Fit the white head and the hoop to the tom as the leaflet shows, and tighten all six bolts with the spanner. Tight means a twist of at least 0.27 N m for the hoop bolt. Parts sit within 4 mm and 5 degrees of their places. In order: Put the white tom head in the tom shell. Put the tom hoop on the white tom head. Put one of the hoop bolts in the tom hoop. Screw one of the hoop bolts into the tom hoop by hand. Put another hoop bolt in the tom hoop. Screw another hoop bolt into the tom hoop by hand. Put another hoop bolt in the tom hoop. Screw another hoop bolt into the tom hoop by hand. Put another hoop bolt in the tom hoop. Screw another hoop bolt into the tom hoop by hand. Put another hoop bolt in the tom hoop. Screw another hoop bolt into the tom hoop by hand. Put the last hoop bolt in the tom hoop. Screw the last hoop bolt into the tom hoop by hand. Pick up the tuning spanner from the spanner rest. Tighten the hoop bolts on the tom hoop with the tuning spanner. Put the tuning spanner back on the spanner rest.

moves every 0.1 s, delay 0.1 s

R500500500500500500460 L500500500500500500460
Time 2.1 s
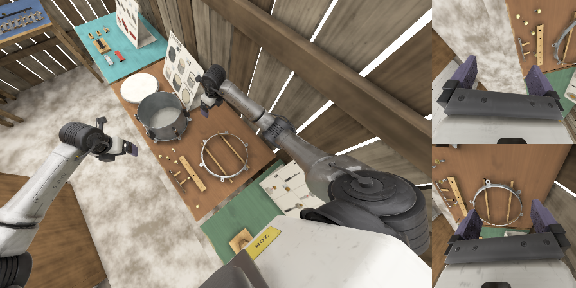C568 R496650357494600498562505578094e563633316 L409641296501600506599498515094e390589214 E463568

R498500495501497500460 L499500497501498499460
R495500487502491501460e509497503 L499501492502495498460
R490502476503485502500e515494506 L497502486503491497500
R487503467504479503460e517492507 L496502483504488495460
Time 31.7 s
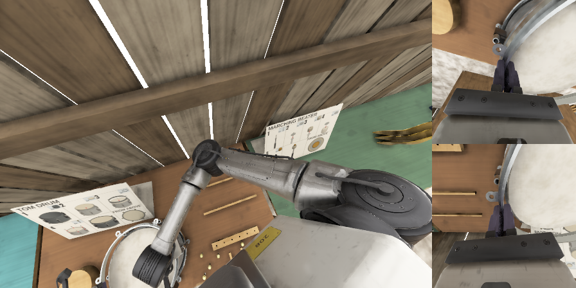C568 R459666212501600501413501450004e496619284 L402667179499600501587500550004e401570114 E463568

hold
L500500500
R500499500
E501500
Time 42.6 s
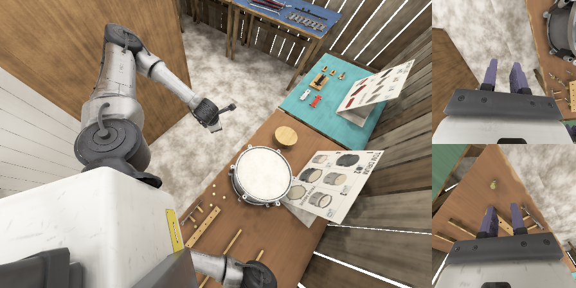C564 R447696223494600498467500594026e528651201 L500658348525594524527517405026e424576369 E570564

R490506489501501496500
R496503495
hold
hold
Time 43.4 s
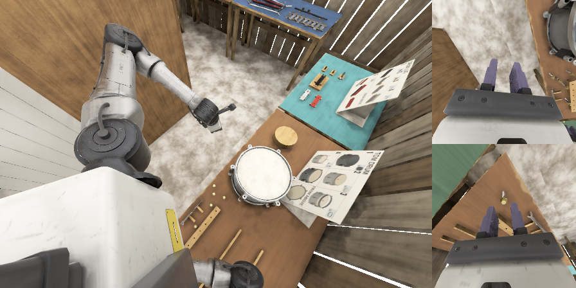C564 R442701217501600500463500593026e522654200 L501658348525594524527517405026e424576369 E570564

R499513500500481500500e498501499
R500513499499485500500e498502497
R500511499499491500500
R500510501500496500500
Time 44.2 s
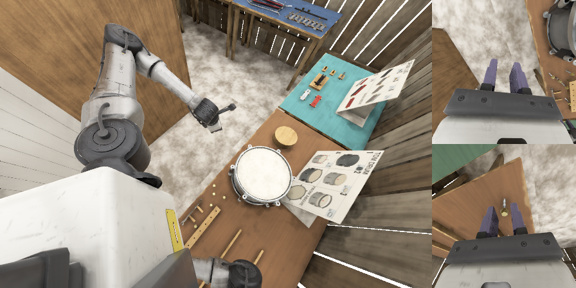C564 R442709217501600499440501580026e521654201 L501658348525594524527517405026e424576369 E570564

hold
hold
hold
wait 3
R500491500
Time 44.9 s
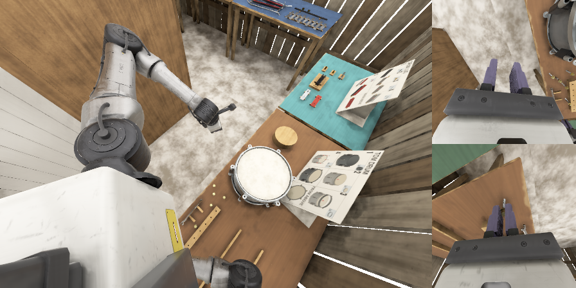C564 R442709217501600499440501580008e521654201 L501658348525594524527517405026e424576369 E570564

R500482500
R500477500
R501475501
R506471504498502501500
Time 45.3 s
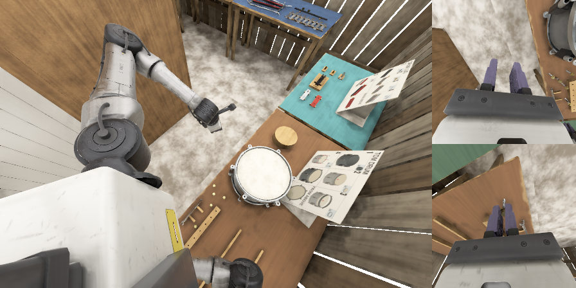C564 R442702217501600499440501580008e522653202 L501658348525594524527517405026e424576369 E570564

R514467509496504503500
R527468518492509505500e526490496
R537471525488513507500e533488491
R543473529487514508500e535485490
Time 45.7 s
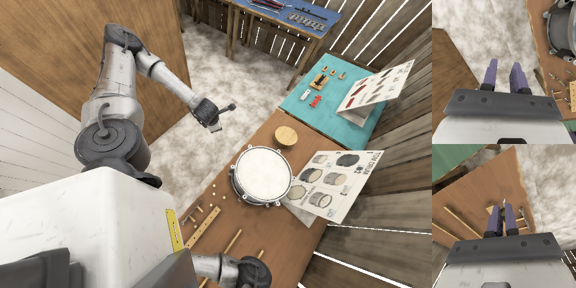C564 R448689222496600493446504584008e528650203 L500658348525594524527517405026e424576369 E570564

R544473531487515508500
R544473531488516508500
R546474531490518507500
R547475531493519506500
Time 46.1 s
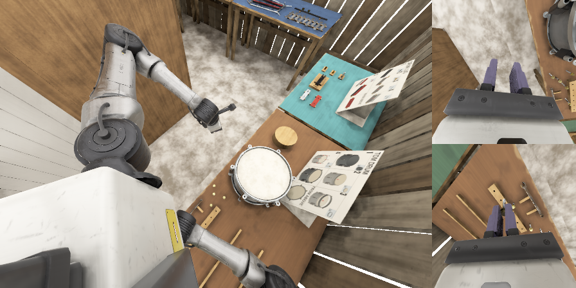C564 R467677234481595477464515592008e543644200 L501658349525594524527517405026e424576369 E570564

R548475532495521505500e523486488
R549475532498522503500e520487488
R550477531500523501500
R552481531501525498500
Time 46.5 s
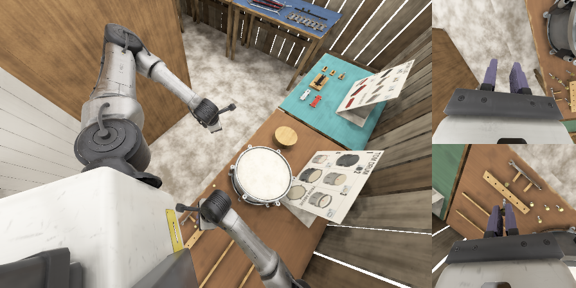C564 R487666248467592478492521598008e553637195 L501658349525594524527517405026e424576369 E570564

R553485531502527494500
R554492529502527488500
R554498526502527483500e512487500
R550504521501524480500e508490502
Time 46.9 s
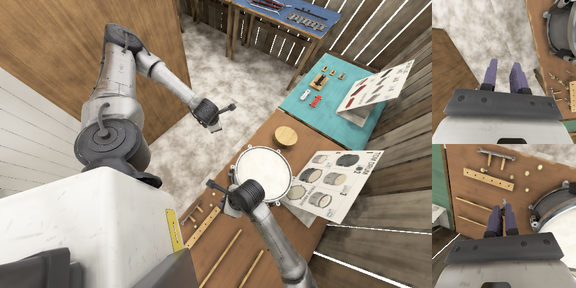C564 R510659261469595493532517593008e561630192 L501658348525594524527517405026e424576369 E570564

R544509515500520480500e506490505
R533512511499515484500
R522514507499511488500
R511516504500506493500
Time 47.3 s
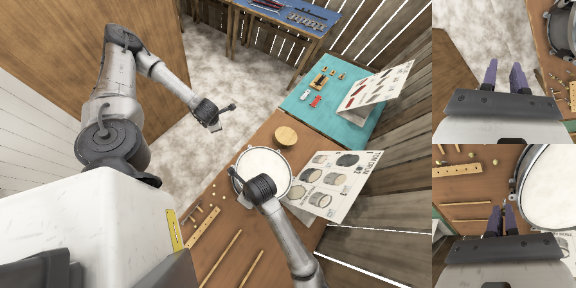C564 R529662268494600499561505579008e564626194 L501658348525594524527517405026e424576369 E570564

R504516501
R501510500
hold
hold
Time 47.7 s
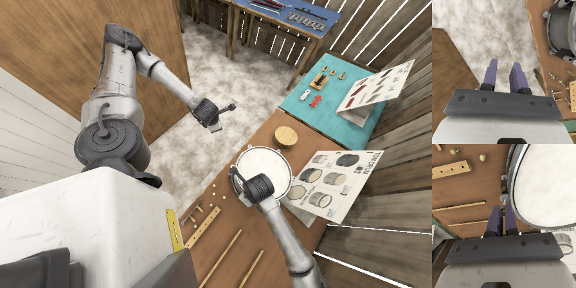C564 R532667269500600499566501575008e563627194 L501658348525594524527517405026e424576369 E570564

hold
R499501499
R499502498
R500503498
R500503499
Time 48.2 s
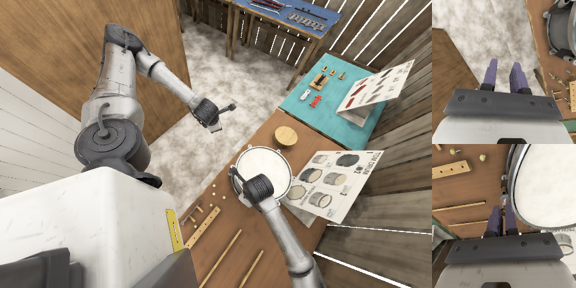C564 R532668269500600499566501576008e563627194 L501658348525594524527517405026e424576369 E570564

R500504500
R500505501
R500505501
R500504501
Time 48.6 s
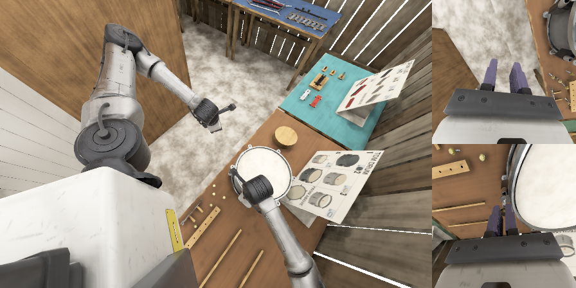C564 R532670268500600499566501575008e563628193 L501658348525594524527517405026e424576369 E570564

R500505500
R500505500
R500505500
R500505500
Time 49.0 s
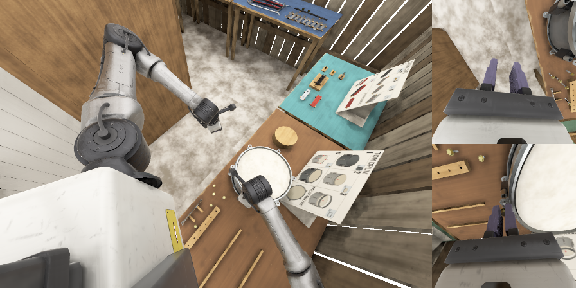C564 R532672269500600499566501576008e562628193 L501658348525594524527517405026e424576369 E570564

R500505500
R500505500
R500505500
R500505500
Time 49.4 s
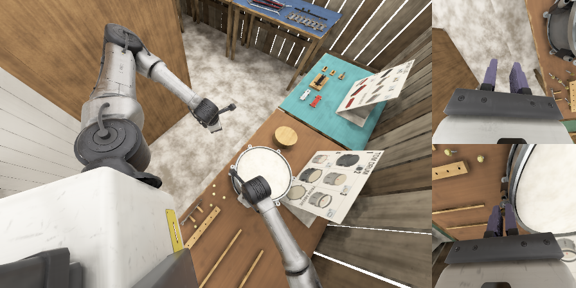C564 R532674269500600499566501576008e561629193 L501658348525594524527517405026e424576369 E570564

R500503500500500500515
R500501500500500500509
hold
hold
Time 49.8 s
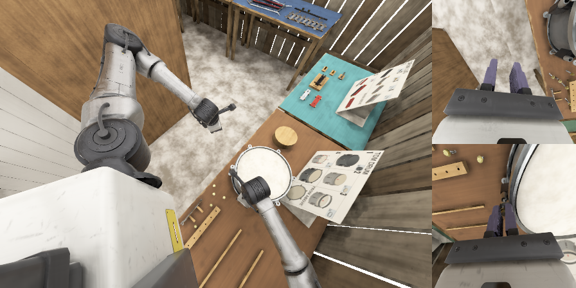C564 R532675269500600499565501576008e561629193 L501658348525594524527517405026e424576369 E570564

hold
hold
hold
hold
R499499497500500500482
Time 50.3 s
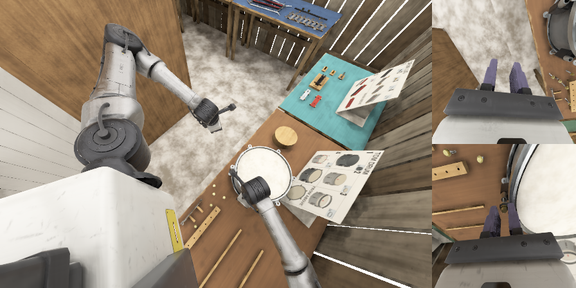C564 R532675269500600499565501576017e561629193 L501658348525594524527517405026e424576369 E570564

R498499493
R498500486
R499503483
R500507488
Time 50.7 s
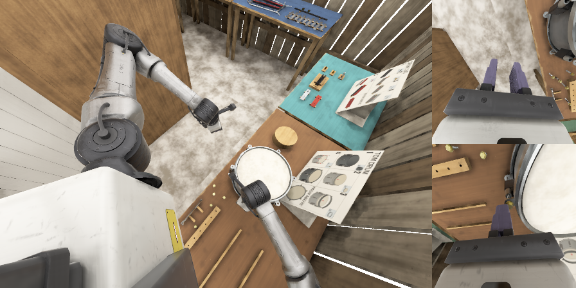C564 R531675264500600499565501576000e562630190 L501658349525594524527517405026e424576369 E570564

R500510496
R502508502
R503504506
R496501510
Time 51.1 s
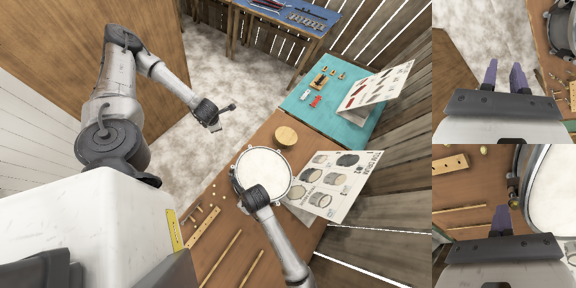C564 R532679263500600499566501576000e562631187 L501658348525594524527517405026e424576369 E570564

R488500514
R483500518
R484500518
R488500510
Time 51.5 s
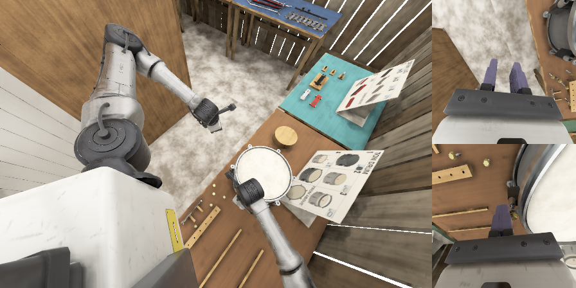C563 R527675271500600498565501576000e560628196 L500655351525594525527517405026e424572372 E570564

R496499500
R511499486e505501484
R524500478
R521500485
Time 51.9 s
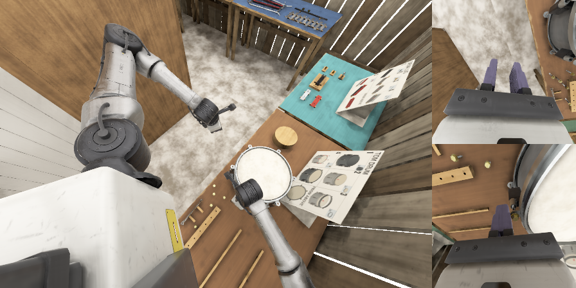C564 R530677266500600499565501576000e561631193 L502657349525594524527517405026e426574369 E570564

R509500498
R495500509
R489501513
R490501512
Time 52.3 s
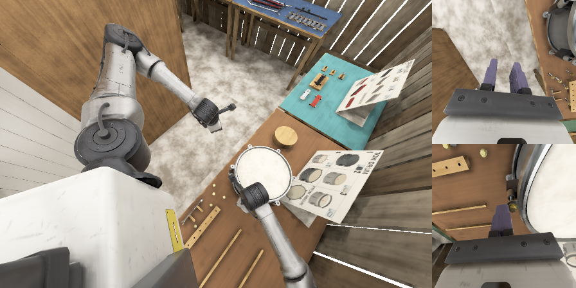C564 R531679265500600499565501576000e561631189 L501658348525594524527517405026e424576369 E570564

hold
hold
hold
R494500509
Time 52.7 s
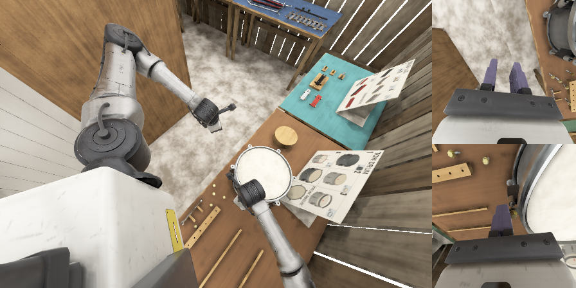C564 R529679267500600499565501576000e559632192 L501658348525594524527517405026e424576369 E570564

R488500514
R488500510
R495499500
R511500485
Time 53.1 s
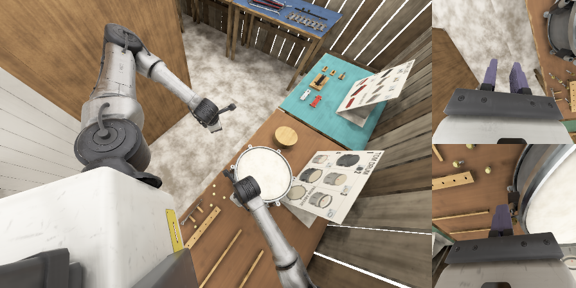C564 R527677270500600499565501576000e560631195 L502656349525594525527518405026e426574369 E570564

R523501478
R521500485
R509500499
R496500510
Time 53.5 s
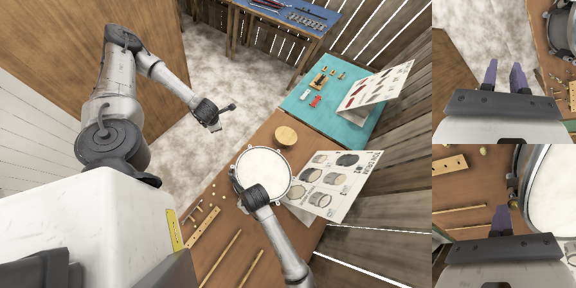C564 R532679263500600499566501576000e561631188 L501658348525594524527517405026e424576369 E570564

R488500514
R483500518
R483500517
R488499510
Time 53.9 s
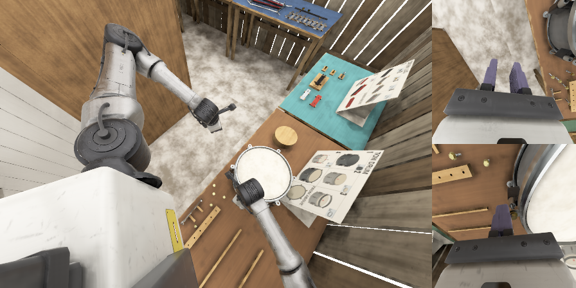C563 R527675271500600498565501576000e560628196 L500654351525594525527517405026e424572372 E570564

R496499500
R511500485
R524501477e511497473
R521500486e508498481
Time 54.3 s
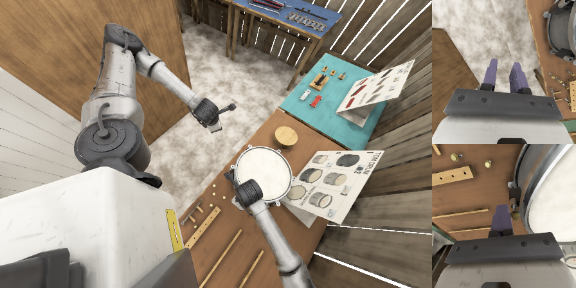C564 R530677266500600499565501576000e561630193 L502656349525594524527517405026e426574369 E570564

R509500499
R496500510
R488500514
R483500518
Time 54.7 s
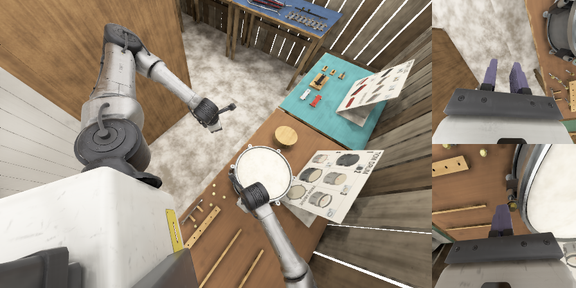C563 R531675268500600499565501576000e562627192 L500654351525594524527517405026e424572372 E570564

R484500518
R488500511
R495499501
R511500486
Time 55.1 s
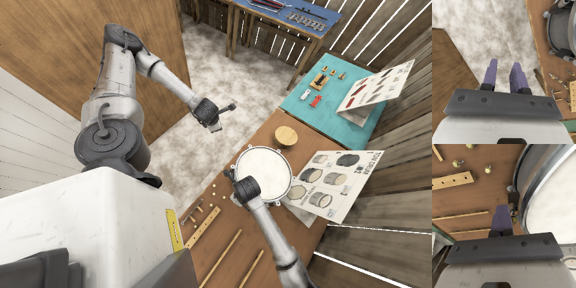C564 R525679270500600499566501575000e558632195 L501658349525594524527518405026e424576369 E570564

R524501477
R521500485
R509500499
R495500509
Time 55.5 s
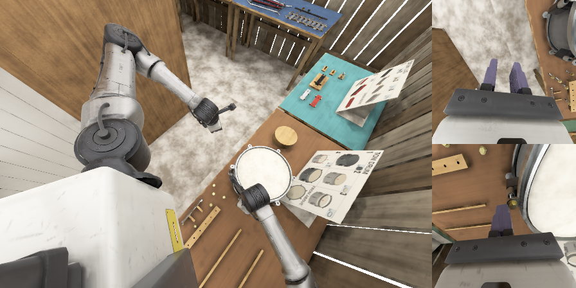C564 R532679263500600499565501576000e562631188 L501658348525594524527517405026e424576369 E570564

R488500514
R483500518
R483500518
R488500511
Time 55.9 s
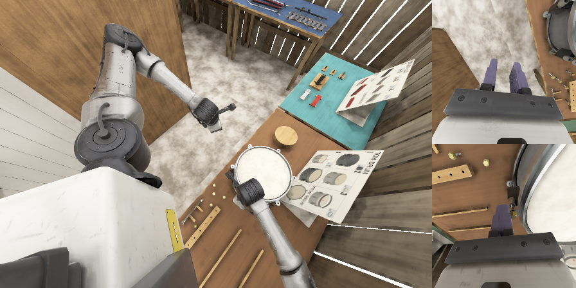C563 R527675271500600498565501576000e560628196 L500654351525594525527517405026e424572372 E570564

R496500501
R512500486
R524500478e511497473
R521499485
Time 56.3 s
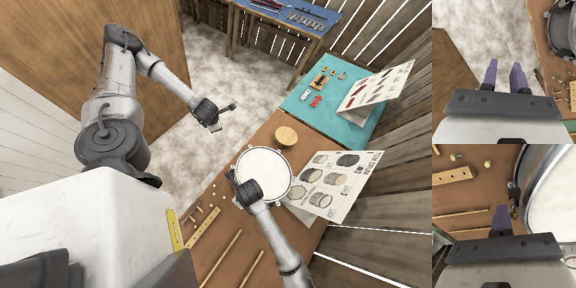C564 R530677266500600499565501576000e561630193 L502656349525594524527517405026e426574369 E570564

R508501498
R495500509
R488500513
R489501512
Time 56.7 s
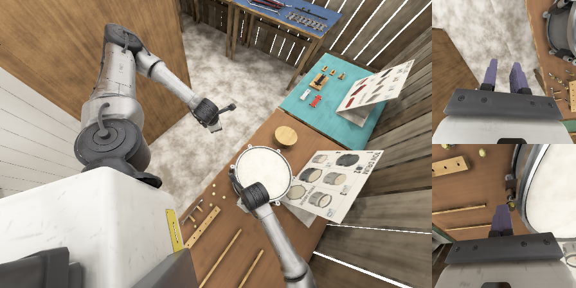C564 R531679265500600499565501576000e561631189 L501658348525594524527517405026e424576369 E570564

hold
hold
hold
R492501508
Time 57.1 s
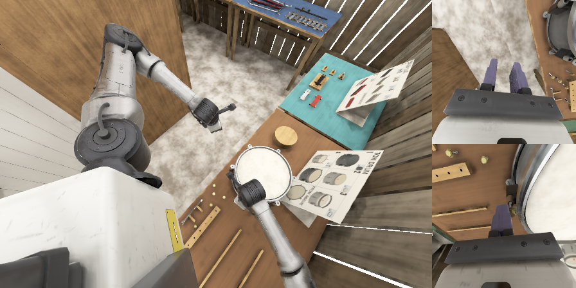C564 R529679267500600499566501575000e560632192 L501658348525594524527517405026e424576369 E570564

R485501513
R484501511501500500500
R494501500
R511501485
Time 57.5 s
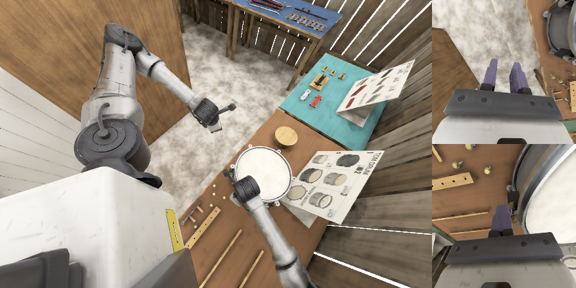C564 R526677270501600499566500575000e559631196 L502656349525594525527518405026e426574369 E570564

R524501477
R521500485
R510500499
R496500509
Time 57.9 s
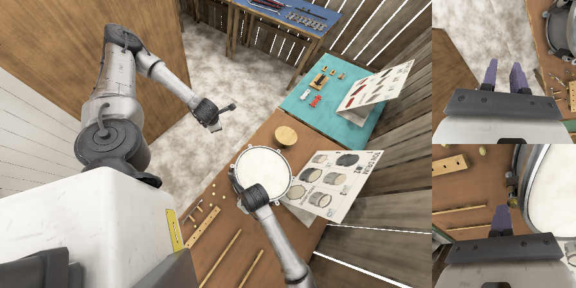C564 R532679264500600499566500575000e561631188 L501658348525594524527517405026e424576369 E570564

R489500513
R490500512
hold
hold
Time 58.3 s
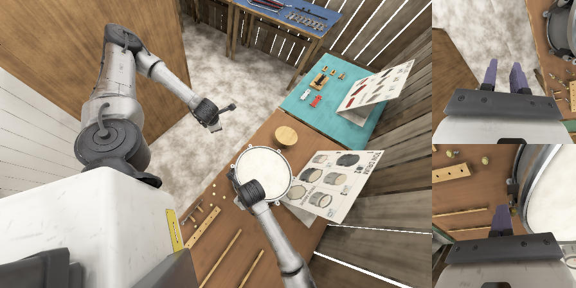C563 R529676270500600498565501576000e561628195 L500654351525594525527517405026e424572371 E570564

hold
R494499508
R488499513
R487499510
